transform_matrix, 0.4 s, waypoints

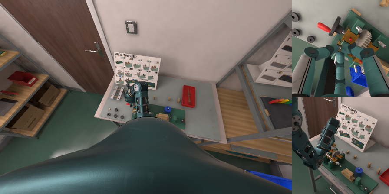R 419 123 150, 0 0 -100, -12 -99 0, 5, tips 0 -13 152, 9 5 151, -8 5 151. Base. Camera 96 4 824, 50 3 -87, 7 -100 0
matrix: 0.993 -0.116 0.000 0.419 -0.116 -0.993 -0.001 0.123 0.000 0.001 -1.000 0.150; gripper: 0.005; thumb: 0.000 -0.013 0.152; index: 0.009 0.005 0.151; middle: -0.008 0.005 0.151
base: 0.000 0.000 0.000

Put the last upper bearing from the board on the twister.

matrix: 0.993 -0.117 0.001 0.509 -0.117 -0.993 0.000 0.172 0.001 0.000 -1.000 0.144; gripper: 0.017; thumb: 0.000 -0.017 0.152; index: 0.015 0.008 0.153; middle: -0.015 0.008 0.153
